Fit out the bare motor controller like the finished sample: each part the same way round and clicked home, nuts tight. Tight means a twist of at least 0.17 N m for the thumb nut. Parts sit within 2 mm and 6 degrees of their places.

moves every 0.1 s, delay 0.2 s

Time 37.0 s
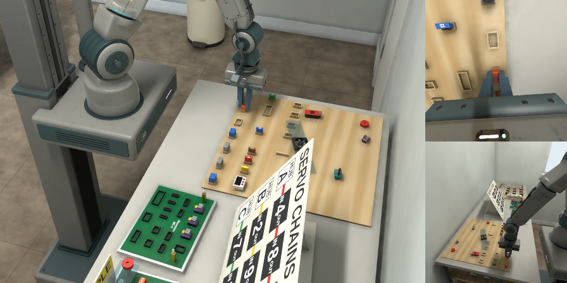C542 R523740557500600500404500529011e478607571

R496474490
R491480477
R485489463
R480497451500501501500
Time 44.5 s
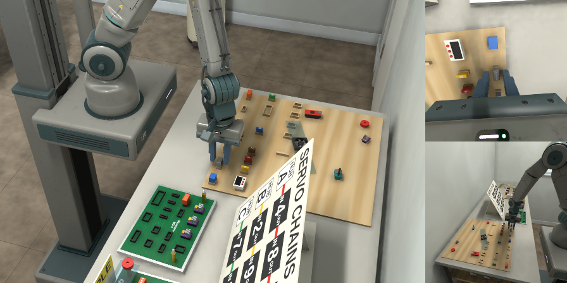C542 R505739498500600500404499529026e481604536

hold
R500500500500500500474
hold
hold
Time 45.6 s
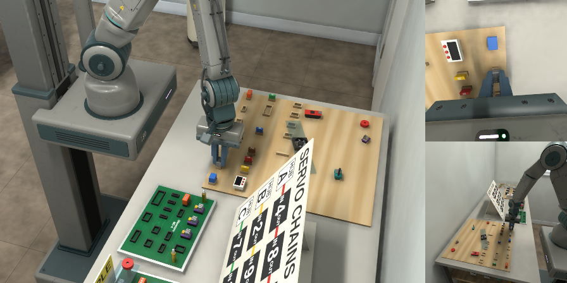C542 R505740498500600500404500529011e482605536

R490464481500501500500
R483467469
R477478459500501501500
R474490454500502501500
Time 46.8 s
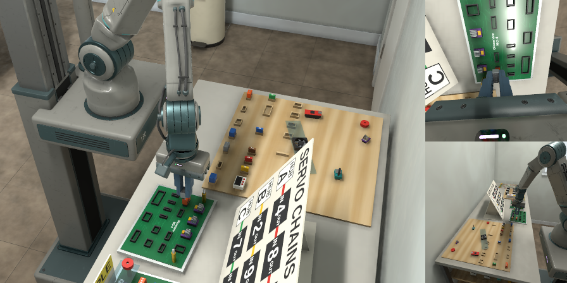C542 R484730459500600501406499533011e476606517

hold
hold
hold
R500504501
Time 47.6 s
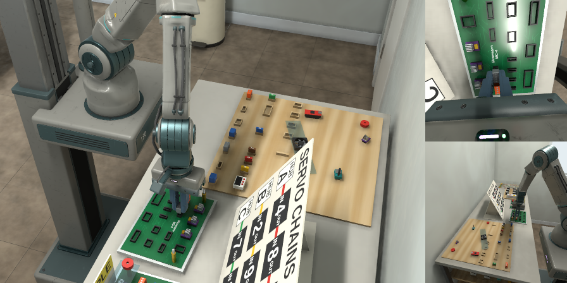C542 R482737456500600500406500534011e478609511

R500501499
R499501499
R498502499
R498502501
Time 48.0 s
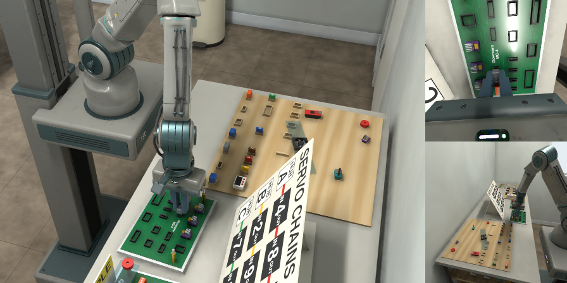C542 R482737456500600500406500533011e479610510

R499502502
R500504501
R500506500
R501508500
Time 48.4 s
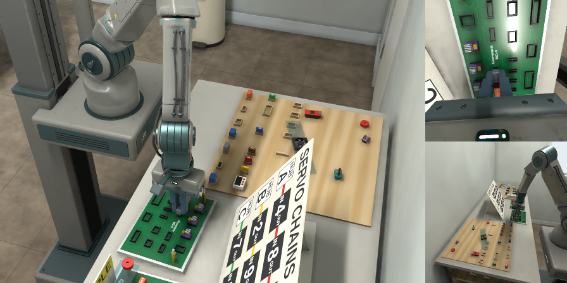C542 R482738456500600500406500533011e478610510

R500510500
R500510500
R500510500
hold
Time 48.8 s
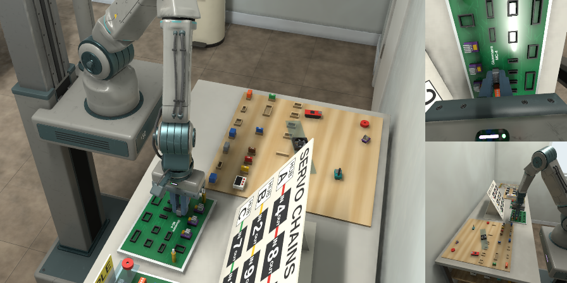C542 R482738456500600500406500534011e479610509

hold
R500504500
R500498500500500500510
R500497500500500500507
hold
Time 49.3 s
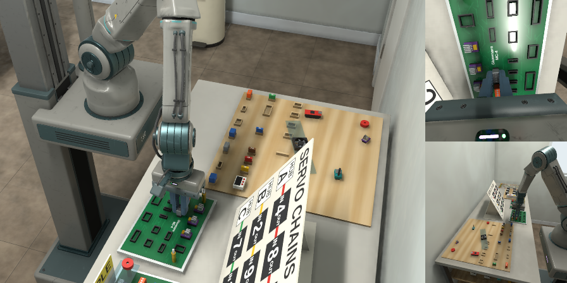C542 R482738456500600500406500533011e479610509

hold
hold
hold
hold
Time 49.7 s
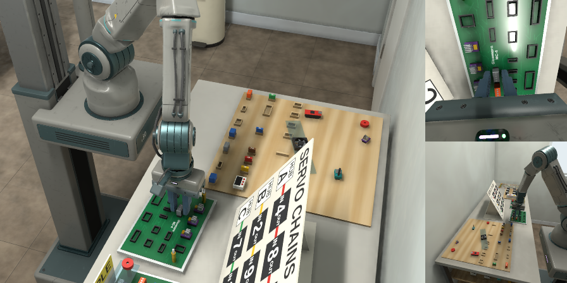C542 R482738456500600500406500534017e478610510

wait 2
R500495500
R501488501
R502478504
R505471510500500500508
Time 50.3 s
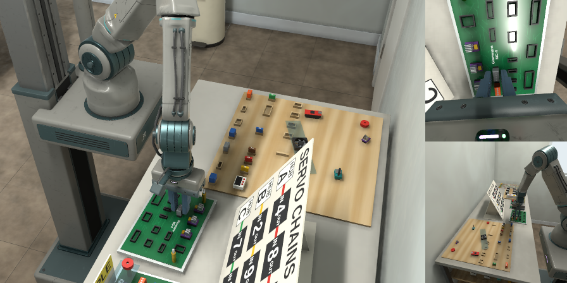C542 R482736456500600500406500534018e478610510

R511476523
R518486537500499500500
R524495549
R527498555501499500500
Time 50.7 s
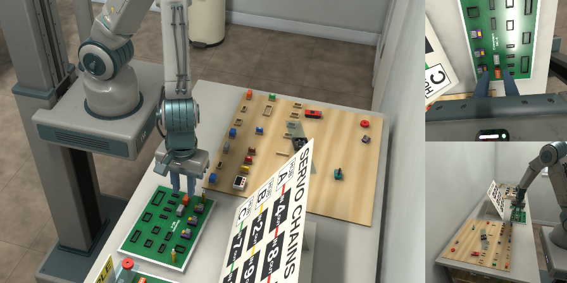C542 R485727462500600500406500534026e474604519

R529500558501498500500
R529500559
R529501559500498500500
R528504558
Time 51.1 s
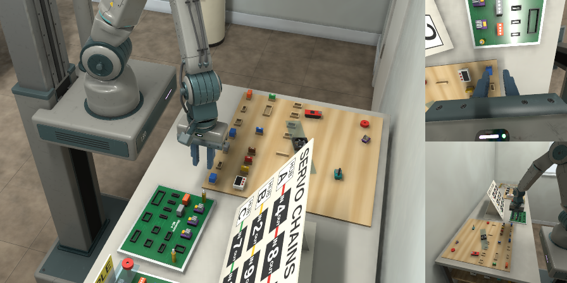C542 R496726485500600500405500531026e471599533

R526510552
R521515544501499500500
R514514529
R507509515
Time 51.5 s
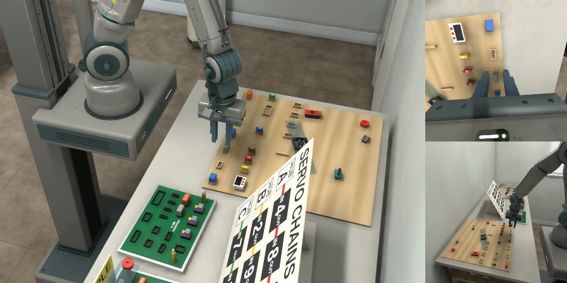C542 R507729507500600500405500530026e470598544

R503504505
hold
hold
hold
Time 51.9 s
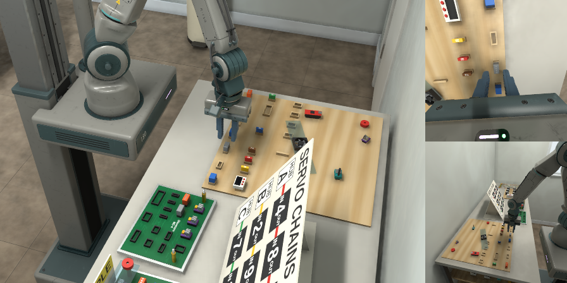C542 R510732513500600500404500529026e474600547

R499504499
R499509499
R499514499
R500517499
R500515500
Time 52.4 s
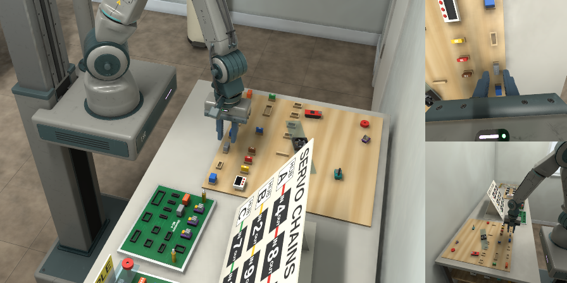C542 R510734513500600501404500529026e476601546

R500511500
R499505500
R499502500
hold
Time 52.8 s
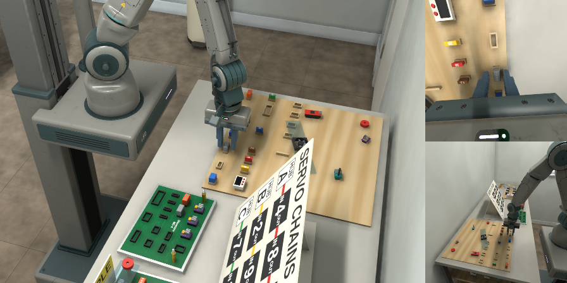C542 R510739513500600501404500529026e481604544

R500500500500500500474
hold
hold
hold
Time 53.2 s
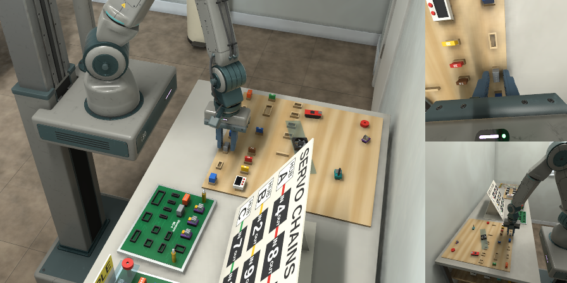C542 R510740513500600501404500529012e481604544

hold
hold
R500495500
R500488499
R498476496
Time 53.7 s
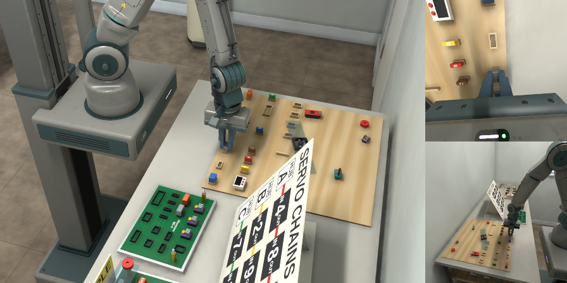C542 R510740513500600501404500529011e481604544

R495467490e474486509
R489464476e471486501
R482468461500501501500
R476479447
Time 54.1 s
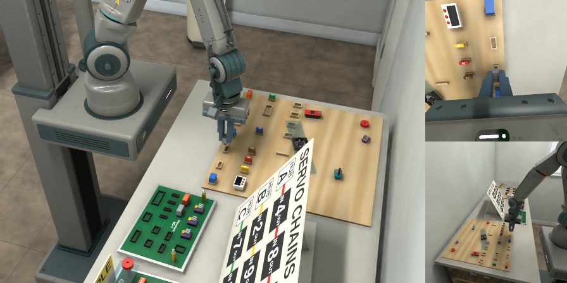C542 R509731511500600501404500529011e474600546

R473490440
R472497437499501500500
R471500437
R470502437499501500500
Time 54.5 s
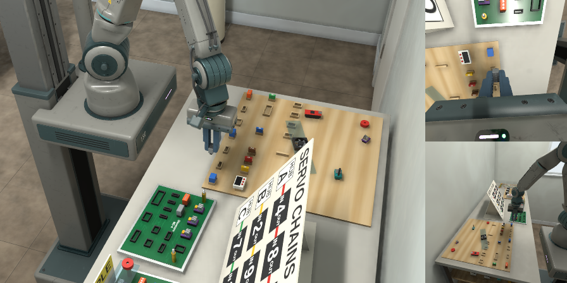C542 R499722488500600501405499530011e467597539

R471505437499501501500
R472513437499502501500
R472521439
R474525444
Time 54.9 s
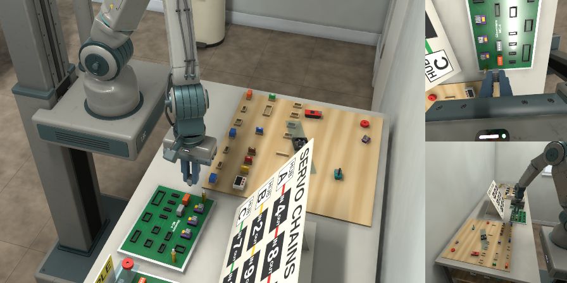C542 R487723462499600500405499532011e472601525

R478524453
R486518470
R493510485500501500500
R498503495
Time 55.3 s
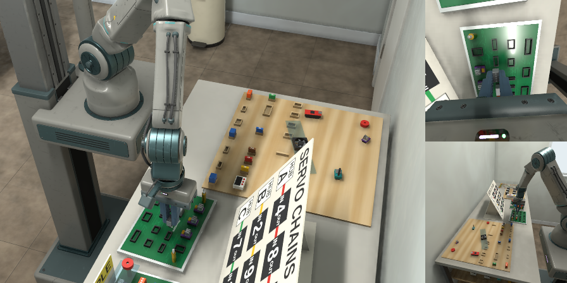C542 R478732442499600501406499533011e477612505

hold
hold
hold
hold
R501504501500500499500
